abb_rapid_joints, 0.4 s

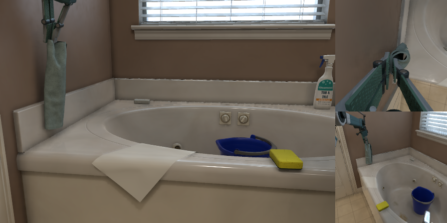R joints -18 58 103 0 67 60, 1222 392 882, 38 12 -92, -60 -72 -34, 7. Torso joints 22. Camera 130 692 847, 78 -59 -23, -60 -80 0
MoveAbsJ [-18.3,57.9,103.2,-0.5,66.7,60.5], vmax, fine, tool0;
g_MoveTo 6.7;
Set_torso [22.2];

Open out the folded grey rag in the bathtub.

MoveAbsJ [-18.3,57.7,103.7,-0.2,64.9,61.0], vmax, fine, tool0;
g_MoveTo 7.9;
